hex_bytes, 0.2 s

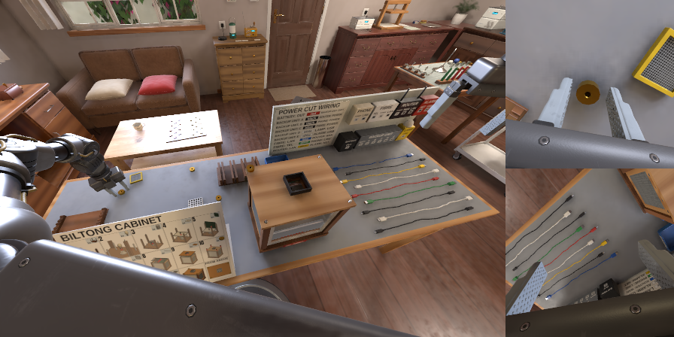R 449 222 309, 0 100 0, -98 0 21, 110. L -621 676 428, 0 100 0, 76 0 65, 42. Base. Head 12 50. Camera 1454, 0 77 64, 100 0 0

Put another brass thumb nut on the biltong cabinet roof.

8008008008008008000008008008007FE8017F4E18800800800800800
